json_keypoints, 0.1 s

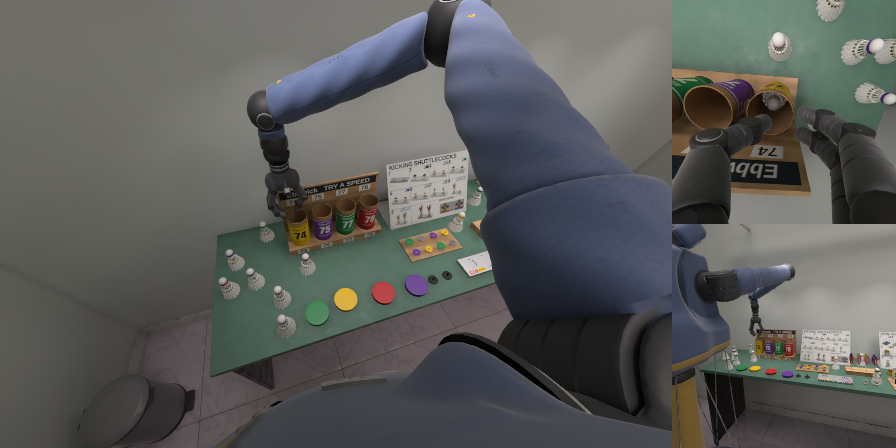R 751 -39 231, 0 0 -100, -1 100 0, 32, tips 0 -28 177, 15 27 179, -15 27 179. Base. Camera 132 -29 816, 63 -20 -75, -30 -95 0
{"arm": {"points": [750.7, -39.0, 350.5, 751.2, -64.7, 230.5, 750.9, -12.8, 230.6], "thumb": [0.0, -27.8, 176.9], "index": [15.2, 26.5, 178.6], "middle": [-15.2, 26.6, 178.7]}, "base": [0.0, 0.0, 0.000]}

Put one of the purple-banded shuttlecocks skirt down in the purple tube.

{"arm": {"points": [748.3, 10.5, 342.1, 748.6, -22.0, 222.1, 748.3, 43.3, 222.1], "thumb": [0.0, -34.4, 176.9], "index": [15.2, 33.4, 178.6], "middle": [-15.2, 33.4, 178.7]}}
